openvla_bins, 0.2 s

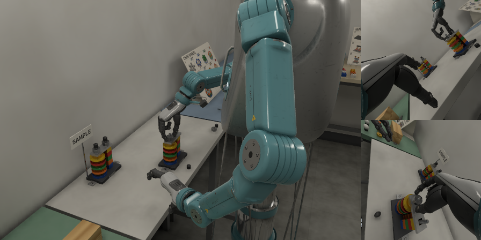R -41 60 1210, 0 90 44, -94 16 -31, 14, tips 3 25 125, 28 65 126, 7 44 70. L -56 223 978, -41 48 78, 49 83 -25, 96, tips 15 12 123, 21 -106 124, 4 -106 125. Base. Camera 710, 0 -90 -44

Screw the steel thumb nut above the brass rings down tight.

128 128 128 128 128 128 7 131 132 127 127 125 127 128 128 128 128 128 128 128 128 128 255 128 128 128 128 128 128 128 128 128 128 128 128
